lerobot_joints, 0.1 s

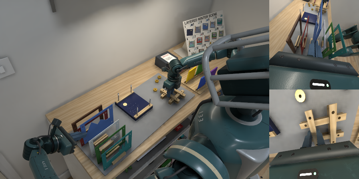R joints 95 58 -114 110 -94 71 -127, 420 -275 843, 0 0 -100, -3 -100 0, 17. L joints 78 64 -89 73 -30 79 -96, 488 288 957, -3 -88 -48, -100 4 0, 1. Torso joints 368. Base. Camera 10 515 1694, 48 -55 -69, -73 -68 3
{"right_j1.pos": 95.2, "right_j2.pos": 58.4, "right_j3.pos": -113.9, "right_j4.pos": 109.7, "right_j5.pos": -94.0, "right_j6.pos": 70.7, "right_j7.pos": -126.9, "right_grip.pos": 16, "left_j1.pos": 78.2, "left_j2.pos": 64.0, "left_j3.pos": -88.8, "left_j4.pos": 73.3, "left_j5.pos": -29.8, "left_j6.pos": 78.7, "left_j7.pos": -96.0, "left_grip.pos": 1, "t1.pos": 368.2, "forward.pos": 0.0, "left.pos": 0.0, "turn_left.pos": 0.0}

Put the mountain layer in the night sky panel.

{"right_j1.pos": 95.2, "right_j2.pos": 58.5, "right_j3.pos": -113.9, "right_j4.pos": 109.8, "right_j5.pos": -94.0, "right_j6.pos": 70.7, "right_j7.pos": -126.9, "right_grip.pos": 11, "left_j1.pos": 82.1, "left_j2.pos": 65.0, "left_j3.pos": -86.8, "left_j4.pos": 74.7, "left_j5.pos": -30.4, "left_j6.pos": 81.2, "left_j7.pos": -90.8, "left_grip.pos": 0, "t1.pos": 368.2, "forward.pos": 0.0, "left.pos": 0.0, "turn_left.pos": 0.0}
